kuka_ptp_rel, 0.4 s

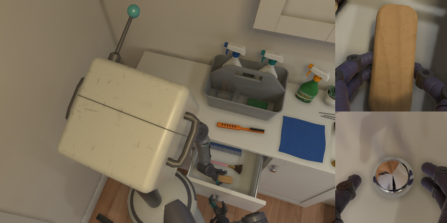R joints 90 10 7 119 -56 59 -89, 232 -56 662, 30 75 -59, -62 62 47, 54, tips 0 -33 96, 8 32 96, -8 33 97. L joints 82 8 33 96 10 36 26, 316 33 603, 42 -30 -86, -58 -81 0, 29, tips 0 22 95, 8 -19 96, -8 -19 97. Torso joints 213. Camera 15 -192 1973, 15 45 -88, 90 -44 -7

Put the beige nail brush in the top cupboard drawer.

L: GRIP(29.0)
L: SET_thumb({thumb_x 0.0, thumb_y 31.3, thumb_z 14.1})
L: SET_index({index_x 0.0, index_y -26.3, index_z 12.3})
L: SET_middle({middle_x 0.0, middle_y -27.8, middle_z 12.0})
